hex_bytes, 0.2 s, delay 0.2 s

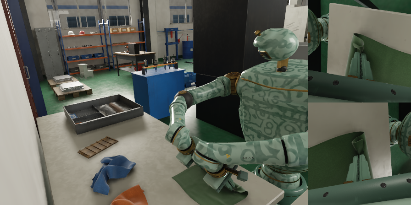R 159 523 709, 47 84 28, 71 -55 43, 2. L 234 526 582, 47 83 29, -71 55 -44, 2. Base. Camera 570, -2 32 95, 100 7 0

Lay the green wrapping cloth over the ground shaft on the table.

80A7B57E3800800800D9E80184B7D5800800800DBE800800800
